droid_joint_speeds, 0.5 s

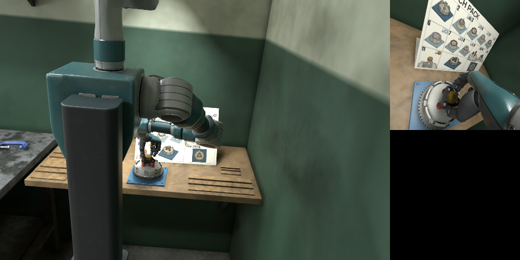R joints 51 26 -81 101 19 -100 105, 516 -48 104, 0 -1 -100, 82 -58 1, 44, tips 14 17 124, 24 76 125, 6 76 125, -10 40 66, -21 40 59. Torso joints 842. Base. Camera -720 -205 757, 92 -3 -38, 0 -100 9

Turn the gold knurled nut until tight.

[0.20, 0.45, -0.24, 0.19, 0.20, 1.20, -1.19, 0.61, 0.002, 0.008, 0.000, 0.000, -0.008, 0.000, 0.000, -0.008, 0.000, 0.000, 0.000, 0.000, 0.000, 0.000, 0.000, -0.001, 0.000, 0.000, 0.000]
